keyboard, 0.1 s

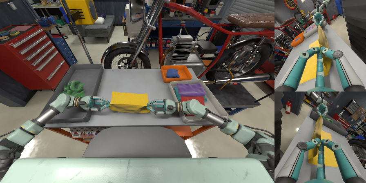R 73 500 274, -97 19 13, 12 -4 99, 0, tips 0 -9 148, 3 5 147, -5 6 146. L -185 500 288, 98 19 2, 1 3 -100, 0, tips 0 8 148, 5 -3 148, -5 -5 148. Base. Head 0 52. Camera 1486, 0 79 61, 100 0 0

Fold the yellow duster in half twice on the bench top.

R> z10 L> z13
